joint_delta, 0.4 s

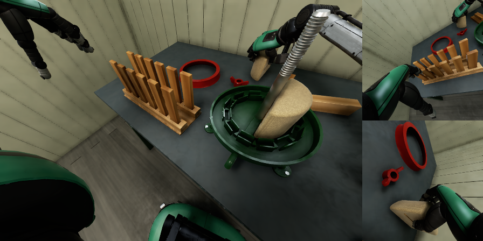R joints 100 7 -66 35 77 -49 -61, 822 -48 76, 50 -18 -85, 33 95 0, 50, tips 15 8 125, 21 71 125, 4 75 125, -13 76 122, -28 75 109. L joints 19 71 56 127 88 -113 23, 378 402 275, 0 0 -100, -100 0 0, 96, tips 15 12 123, 21 -106 124, 4 -106 125, -13 -107 122, -28 -104 102. Torso joints 106. Base. Camera 217 35 383, 52 32 -79, 37 -92 -13

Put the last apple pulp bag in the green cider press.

R509515501531492485526485t503545488i499478494m500485496r501493499l501497500 L501498502501500498500500 B500500500
